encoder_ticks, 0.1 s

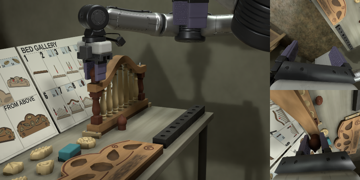R joints 81 52 -72 71 81 -98 155, 611 -444 184, 0 0 -100, -67 74 0, 30. L joints 95 2 -65 89 96 -115 90, 442 -77 364, 0 0 -100, 0 -100 0, 94. Torso joints 340. Base. Camera 729 793 419, -18 -96 -22, -98 19 -1
2967,2636,1227,2850,2969,931,3817,30,3134,2067,1307,3066,3137,740,3075,94,340,0,0,2048

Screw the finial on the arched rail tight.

2966,2636,1227,2849,2972,932,3813,44,3134,2068,1307,3066,3138,740,3075,94,340,0,0,2048
